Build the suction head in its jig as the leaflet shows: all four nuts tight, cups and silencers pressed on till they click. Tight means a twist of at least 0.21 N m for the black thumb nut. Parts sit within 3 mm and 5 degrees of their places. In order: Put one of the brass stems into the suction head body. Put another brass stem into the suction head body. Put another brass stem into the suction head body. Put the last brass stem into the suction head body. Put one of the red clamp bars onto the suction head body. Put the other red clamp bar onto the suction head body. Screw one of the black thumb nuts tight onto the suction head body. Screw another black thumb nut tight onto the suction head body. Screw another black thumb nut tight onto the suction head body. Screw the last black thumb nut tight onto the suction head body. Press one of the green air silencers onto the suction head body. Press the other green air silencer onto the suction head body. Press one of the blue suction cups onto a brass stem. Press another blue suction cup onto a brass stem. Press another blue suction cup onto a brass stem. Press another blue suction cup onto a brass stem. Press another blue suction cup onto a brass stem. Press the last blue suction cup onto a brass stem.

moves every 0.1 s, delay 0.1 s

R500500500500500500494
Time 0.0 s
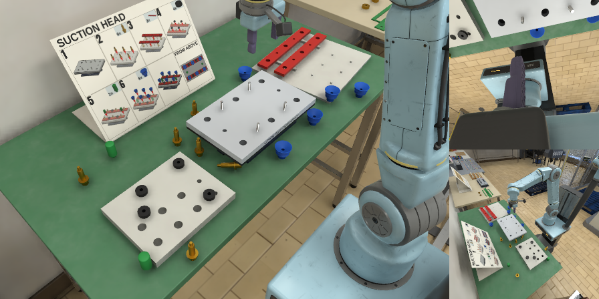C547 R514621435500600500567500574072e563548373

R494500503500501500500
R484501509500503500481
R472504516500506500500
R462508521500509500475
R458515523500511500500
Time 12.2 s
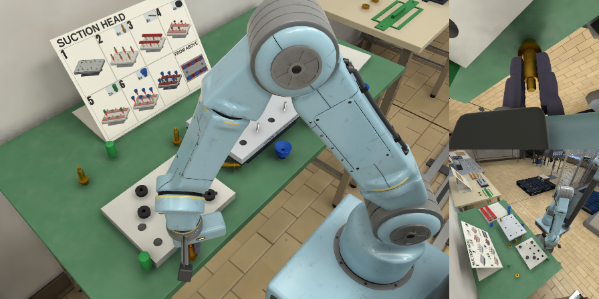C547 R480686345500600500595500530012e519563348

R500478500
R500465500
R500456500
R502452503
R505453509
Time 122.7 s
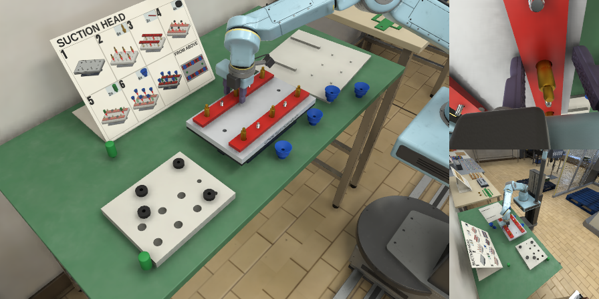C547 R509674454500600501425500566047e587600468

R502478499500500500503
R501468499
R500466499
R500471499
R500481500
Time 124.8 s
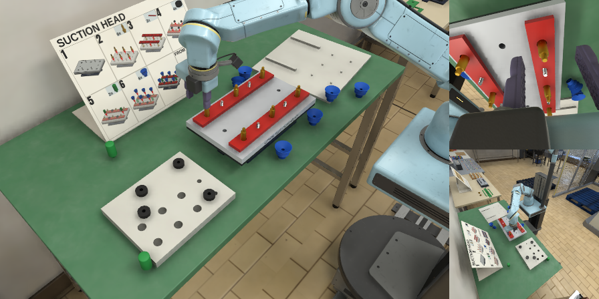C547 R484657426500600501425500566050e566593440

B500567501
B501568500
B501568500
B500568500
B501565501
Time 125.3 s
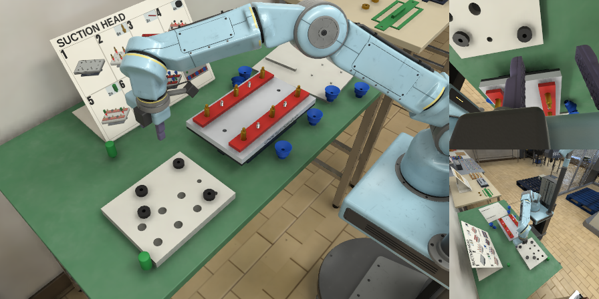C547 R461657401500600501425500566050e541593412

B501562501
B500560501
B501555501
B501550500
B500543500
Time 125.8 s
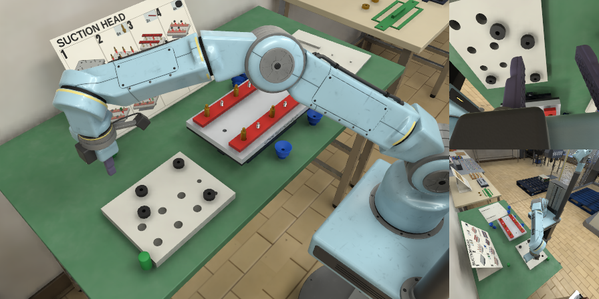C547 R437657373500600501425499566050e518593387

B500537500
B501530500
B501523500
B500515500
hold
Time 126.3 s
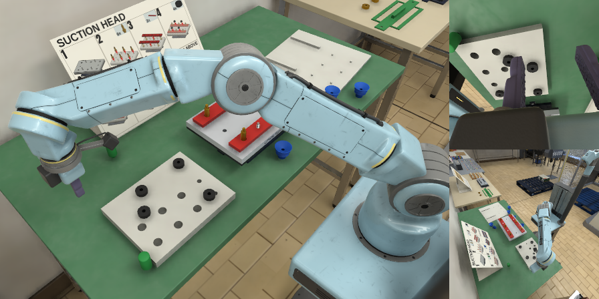C547 R425657360501600501425500566050e506593373

hold
hold
hold
hold
hold
R508500508500506500500
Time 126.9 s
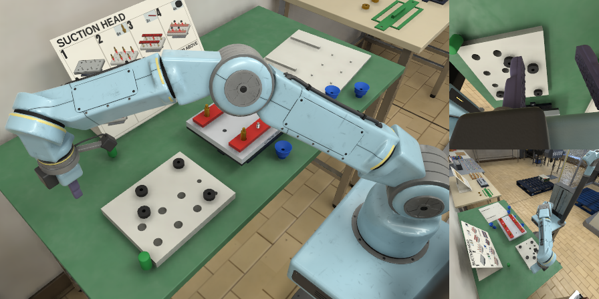C547 R425657360500600501425499566050e505593372

R517501517500513500503
R522502522500517500503
R523504523500518500496
R523506523500519500500
R523507522500519500494
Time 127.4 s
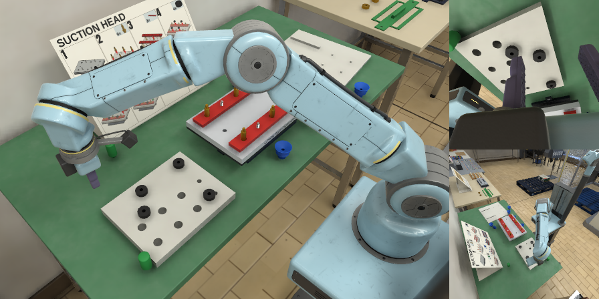C547 R433658368501600501442499581052e511585378

R521510521500519500500
R520511520500519500500
R519512519500519500500
R518513518500519501500
R518515518500519500500
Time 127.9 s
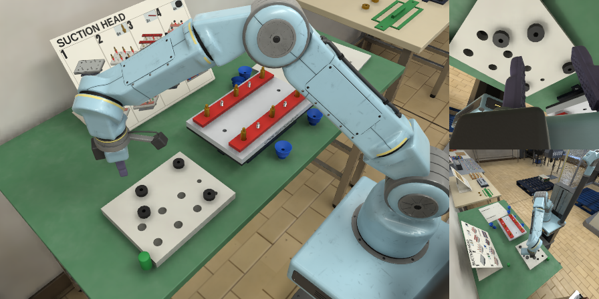C547 R445663380500600501475499597046e519577384

R519516518500519500497
R519516519500519500500
R520516521500519500500
R521516521500519500500
R521515521500519500500
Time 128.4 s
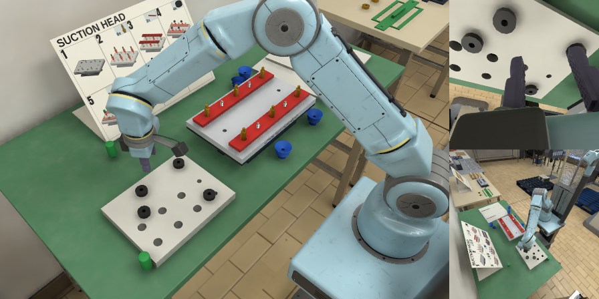C547 R455672390500600500512499599043e523575388

R522515522500519500500
R521516521500518500500
R517518516500514500500
R510517509500508500500
R504510504500503500500
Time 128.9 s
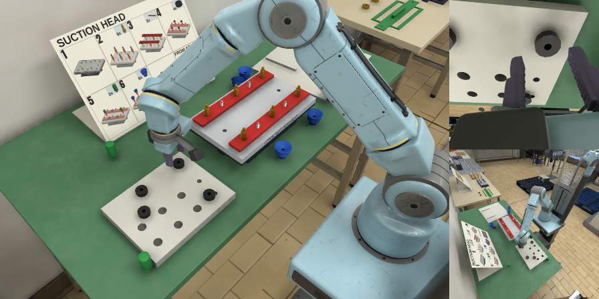C547 R466681401500600500544500590043e526574391

R501503501
R500500500500500500500
hold
R500501500500500500497
R500505501
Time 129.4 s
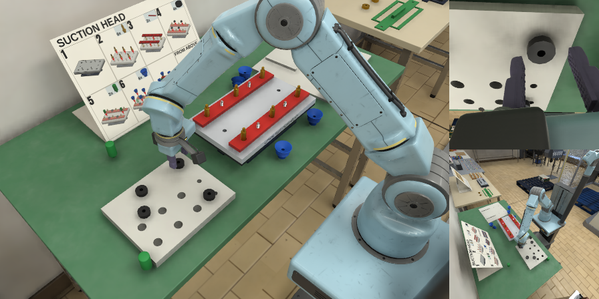C547 R467683402500600500546500589043e525575392

R500509501500500499497
R500510502
R500508502500500500462
R500505501
hold
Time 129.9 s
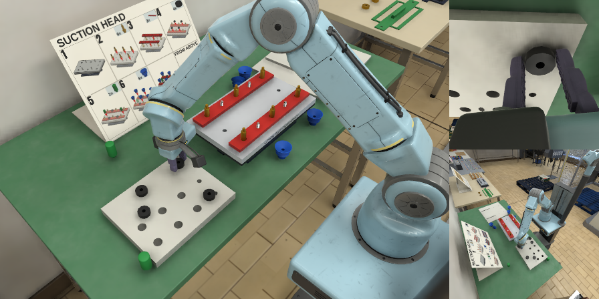C547 R467687403500600500546500589028e523577393

hold
hold
hold
R500499500
R500490500
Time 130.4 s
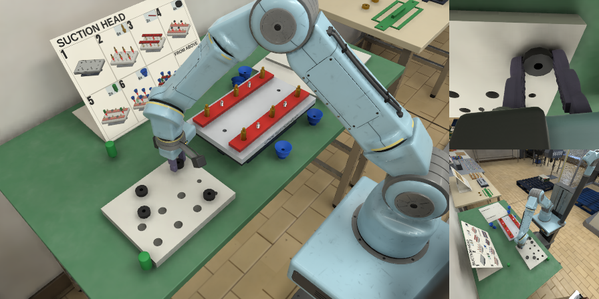C547 R467687403500600500547499589027e523577393

R500478500500498500500
R501465499500487500500
R500457500499476500500
R502453502499471500500
R504455505500469500500
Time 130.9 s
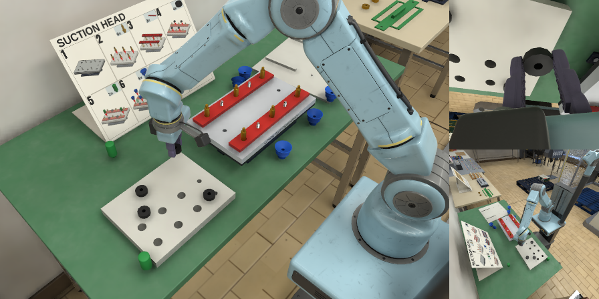C547 R467673403500600500529500596027e530570393

R510464512500469500500
R517475521500469500500
R524487531500469500500
R529495536500469500500
R531499540500469500500e526498525
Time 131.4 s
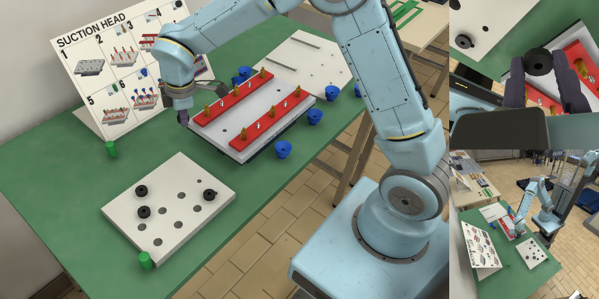C547 R476656414500600500466500594027e543563398

R532500541500469500500
R532501540500469500500
R533501540500468500500
R532500540500469500500
R532500541500469500500
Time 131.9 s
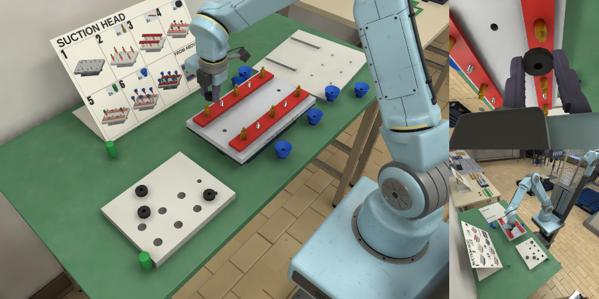C547 R492656434500600500422500563027e557562410

R532500540500469500500
R532500540500469500500
R532500540500470500500
R532501540500470499500
R529506536500470499500
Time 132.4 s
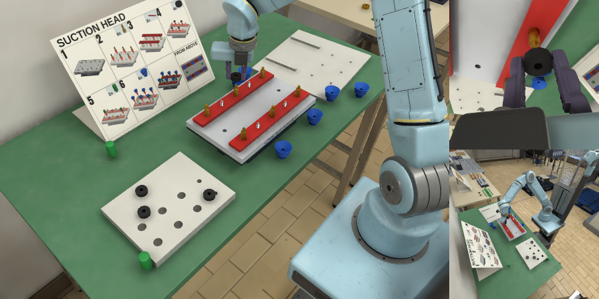C547 R509656456500600500401500510027e571565421

R524512530500471500500
R514518518500477500500
R505520507500484500500
R500513501
R500505500500498500500
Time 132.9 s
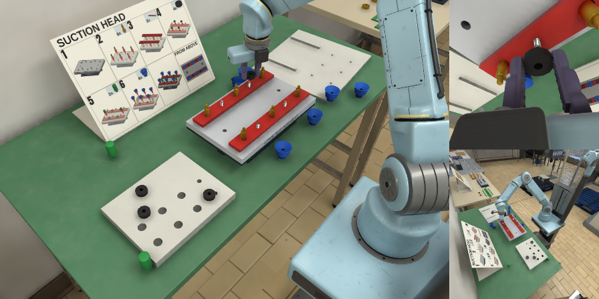C547 R519664469500600500407500463027e578571430

R500500500
hold
R500500500
R499504500
R498508499
R499508499
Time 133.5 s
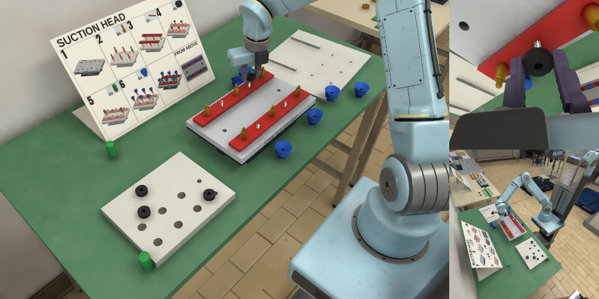C547 R519665469500600500407500463027e578572431

R500507500
R500507500
R500507500
R500504500
R500501500500502501500
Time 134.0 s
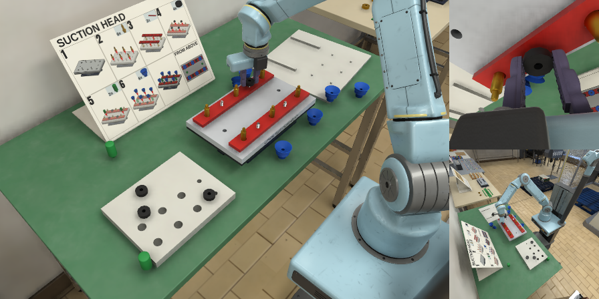C547 R519669469500600500407500463027e577574432

R501501499500512500500
R501501497500525500500
R500501496501539500500
R500501494501548500500
R498501494500553500500
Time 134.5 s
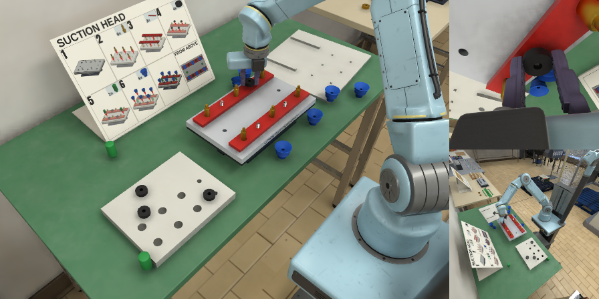C547 R519669468500600500400500497027e575572430

R497501494500554500500
R496500495501555500500
R495500496500556500500e486496490
R494500497500555500500
R493500498500555500500
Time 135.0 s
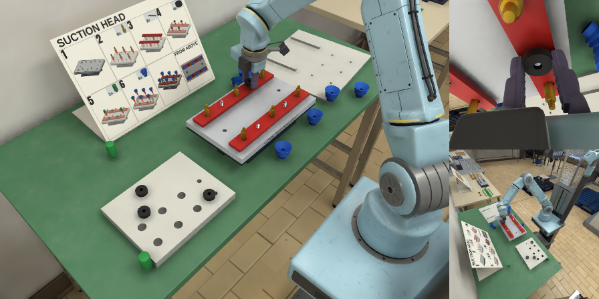C547 R517669465500600500446500584027e567568423

R493500499500555500500
R493500501500555500500
R493500502500555500500
R494500503500554500500
R495500504500554500500
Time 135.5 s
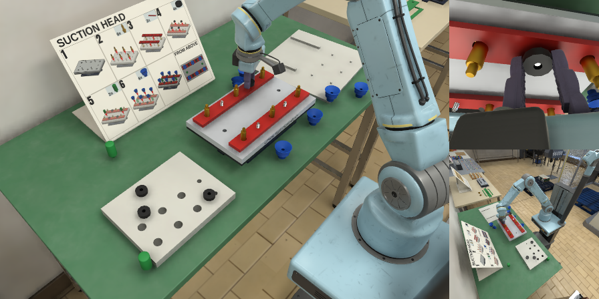C547 R514670465500600500546500589027e558568418

R495500505500555500500
R497500506500555500500
R498500506500556500500
R499500506500554500500
R500500506500554500500
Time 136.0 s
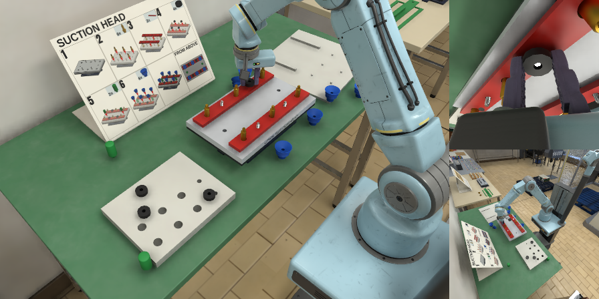C547 R512670468500600500600500505027e548569414

R502500505500555500500
R503500505499555500500
R504500504499555500500
R505500503500555500500
R505500501499555500500
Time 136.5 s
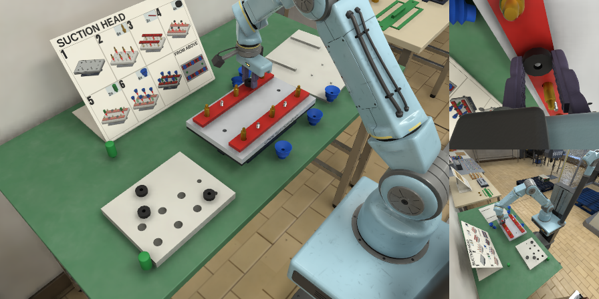C547 R514670471500600500556500417027e540572410

R505501500499555500500
R505501498499555500500
R505501497499555500500
R504501496499554500500
R503501495499555500500
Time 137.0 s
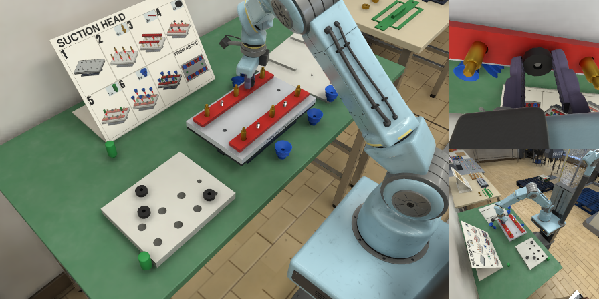C547 R517670472500600500465500406027e532575404

R502501494499555500500
R501501493499554500500e482510487
R500501494499546500500
R499501495499535500500
R499501497499520500500
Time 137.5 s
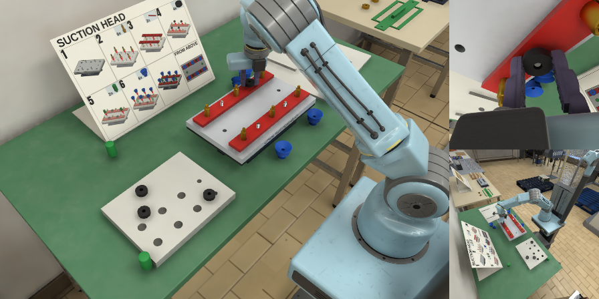C547 R519669469500600500401500487027e522580396

R499501498
hold
hold
R500501499500500500514
R501501500500497500512
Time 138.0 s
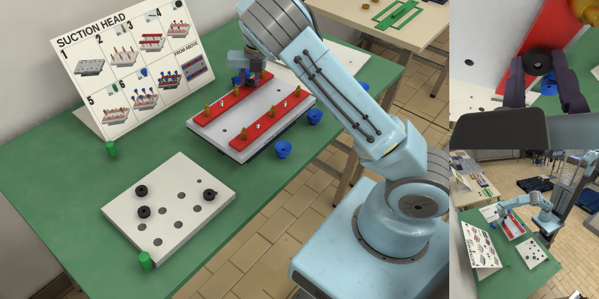C547 R519669468500600501400500505027e520581395

R503501502499486500500
R505501504499473500500
R503500506500460500500
R499499507500450500500
R496500508500446500500
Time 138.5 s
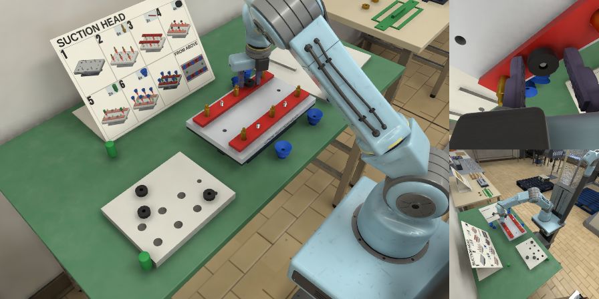C547 R520670470500600500409500459039e524578398

R495500508500446500500
R493500505500446500500
R492499503500445501500
R491499502500445501500
R491499501500446500500
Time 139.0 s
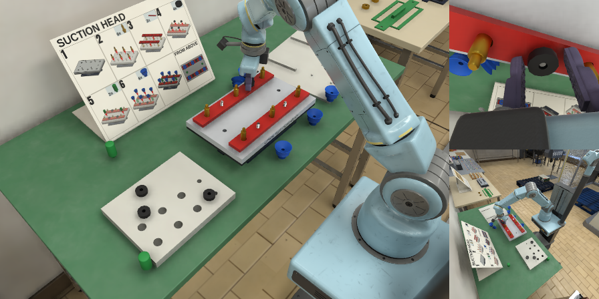C547 R517670473500600500479500402039e534574406

R491500498500445500500
R492500497500445500500
R493500495500445500500
R494500493500446500500
R495500492500446501500
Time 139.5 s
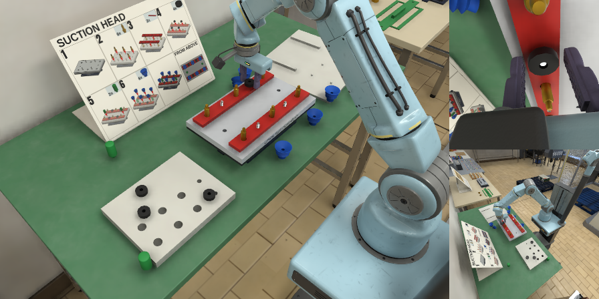C547 R512670471501600499581499441039e542572411

R497500492500446501500
R499500491501445500500
R501500491501445500500
R503500491500446500500
R504500492500445500500e520496508
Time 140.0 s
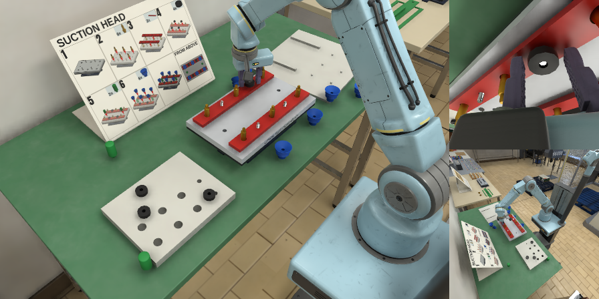C547 R511670467500600500595500530039e550569414

R505500493500446500500
R507500495500445500500
R508500497500445500500
R509500498500445500500
R509500499500446500500
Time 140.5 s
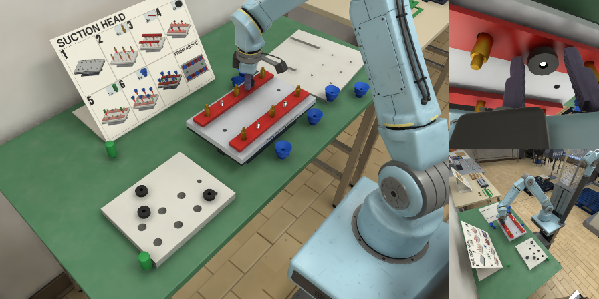C547 R514670464500600500521500598039e560567419

R509500502500446500500
R509500504500445500500
R508500505500445500500
R506500506500447500500
R505500507500447500500
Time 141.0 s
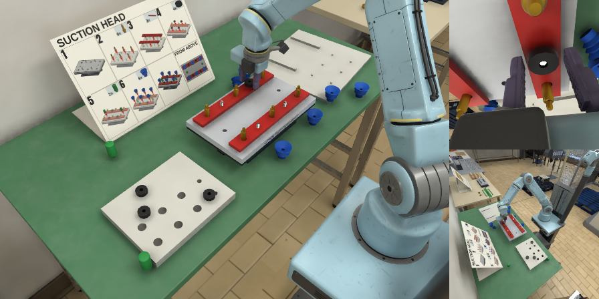C547 R519670465500600500427500568039e570568424

R503500508500448500500
R501500508500449500496e517512517
R498500507500455500500e515513517
R497501506499466500500
R496500502499479500500
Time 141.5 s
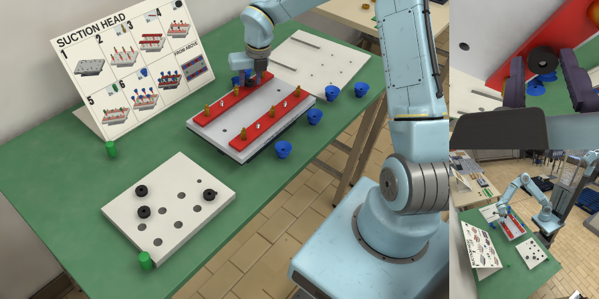C547 R520670469500600500403500474035e578573432

R498500501500492500500
hold
hold
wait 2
R500500500500500500465
hold
